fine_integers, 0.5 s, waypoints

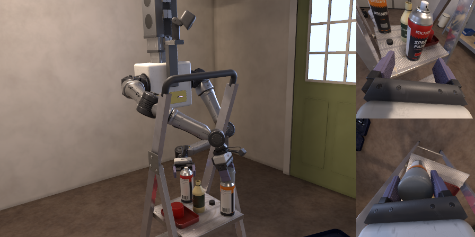R 671 -97 909, 27 15 -95, 50 -87 0, 65. L 368 -123 821, 84 -47 -25, -49 -87 0, 88. Base. Camera 1568 -939 1465, -81 54 -23, 56 83 -4
67142,-9747,90916,-29242,-7837,-4586,6453,36843,-12284,82093,21973,-5763,16944,8822,0,0,0

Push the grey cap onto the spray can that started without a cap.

66921,-9803,88504,-29247,-7837,-4608,5484,36831,-12286,82093,21997,-5743,16933,8822,-3,0,0
